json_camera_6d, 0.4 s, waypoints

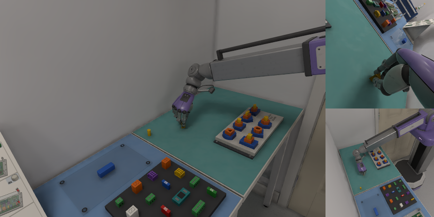R 93 62 932, -6 84 54, -54 42 -73, 1, tips 16 41 121, 23 61 123, 6 53 122, -8 29 72, -16 30 63. Base. Camera 1272, -6 -88 -47
{"arm": {"position": [0.093, 0.062, 0.932], "rotation": [0.839, 0.334, -0.430, -0.541, 0.424, -0.726], "gripper": 0.001, "thumb": [0.016, 0.041, 0.121], "index": [0.023, 0.061, 0.123], "middle": [0.006, 0.053, 0.122], "ring": [-0.008, 0.029, 0.072], "little": [-0.016, 0.030, 0.063]}, "base": [0.000, 0.000, 0.000]}

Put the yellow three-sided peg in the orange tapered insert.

{"arm": {"position": [0.092, 0.054, 0.927], "rotation": [0.839, 0.334, -0.430, -0.541, 0.424, -0.726], "gripper": 0.000, "thumb": [0.015, 0.048, 0.119], "index": [0.023, 0.056, 0.121], "middle": [0.005, 0.050, 0.121], "ring": [-0.008, 0.028, 0.066], "little": [-0.015, 0.029, 0.060]}, "base": [0.000, 0.000, 0.000]}
